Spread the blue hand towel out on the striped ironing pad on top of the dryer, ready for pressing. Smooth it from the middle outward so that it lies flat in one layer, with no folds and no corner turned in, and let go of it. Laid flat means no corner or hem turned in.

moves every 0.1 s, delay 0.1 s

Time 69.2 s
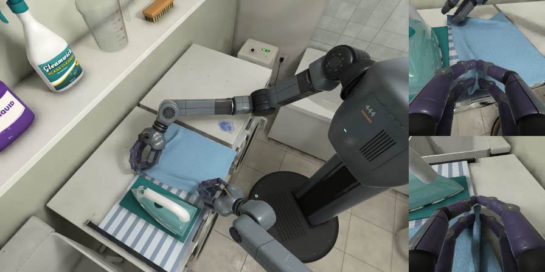C557 R434717353451562438422500562002t522489676i522510675m478512676r478487676e568692418 L505717326440559555567500574002t522511676i522490676m478487677r478512676e603634213

R495498504t500484500i500516501m500517499r500485499 L499497499t500515500i500484500m500485498r500516499
R498493503t500478500i500523500m500526499r500474498 L500494500t500522500i500477500m500473497r500528498
R501488503500501500500t500498500i500502500m500503500r500494500e501501500 L501490502t500502500i500497500m500495500r500504500
R503483503500502500500t500498500i500503500m500502500r500497500 L501486503t500502500i500496500m500497501r500502501
R503480502500502500500t500493500i500507500m500505501r500496501 L501484504t500507500i500492500m500496501r500504501
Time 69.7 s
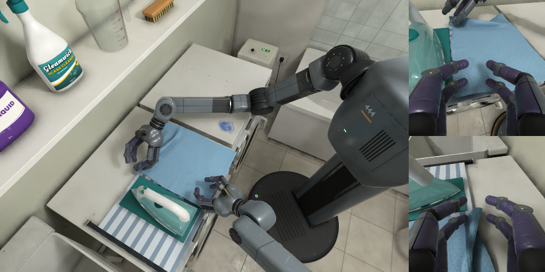C557 R433713354451561439422500563032t522474676i522526676m478528676r478470676e568692419 L505714327440559555567500574032t522525676i522474676m478471675r478529675e603632212

R503483502t500484500i500516500m500514500r500488500 L500486503t500512500
R502488502500501500500r500489500 L500490502
R500494501
R500498500 L500499501
hold
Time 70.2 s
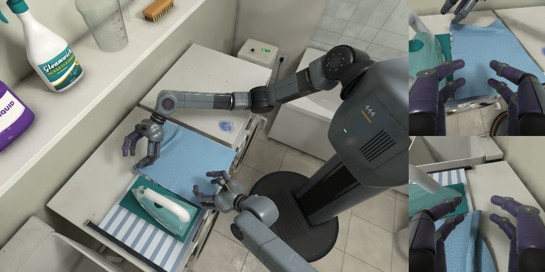C557 R434707355449562440424500565061t522460676i522540676m478540676r478460676e568691421 L505708328440559555567500574052t522535676i522465676m478465676r478535676e603631212

hold
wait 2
R508497504499501499500t500495500i500505500m500505500r500495500 L495500510500499500500
R517495507498502497500t500496500i500504500m500504500r500496500 L489500521t500499500i500501500m500501500r500499500
R524496511497503496500t500489500i500511500m500512500r500489500e519509510 L484502532500498500500e475513521
R527499512496504495500t500497500i500503500m500503500r500497500e523510509 L481504537500497500500
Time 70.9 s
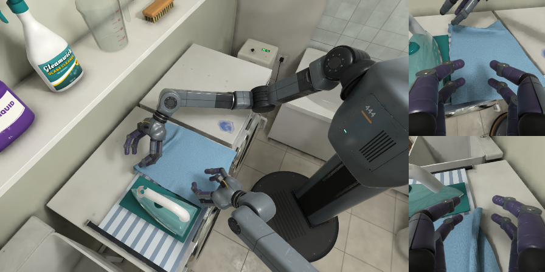C557 R440705358449562440426504567070t522455676i522545676m478545676r478455676e573693424 L501709336440559554566500575051t522535676i522465676m478465676r478535676e596634217

R527503509495504494500t500490500i500510500m500510500r500490500e523510509 L481506538500496500500t500496499i500506499m500505499r500494499
R525506506496503494500t500497500i500504500m500503500r500496500e521509508 L483509534t500498500i500503500m500502500r500497500
R521513504497502495500t500489500i500511500m500511500r500489500e520508505 L486514528500497500500t500495499i500507498m500507499r500493498
R515518503497502497500r500492500e517507502 L489518521t500500501i500499500m500500501r500501500
R508521501e512506499 L494518512r500501500
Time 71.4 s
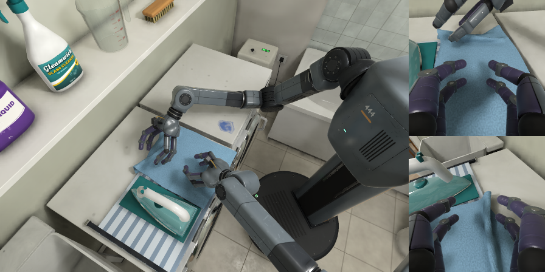C557 R452709361451562438431515570091t522444676i522555676m478555676r478445676e584698427 L493714352438559551563499578042t522531675i522470675m478470675r478530675e585644232

R503519500e506504497 L499515503i500497501
R500515500 L501510499500499501500m500499500
R499512500 L501507499t500500499
R496507502
R492504504 Lm500499500
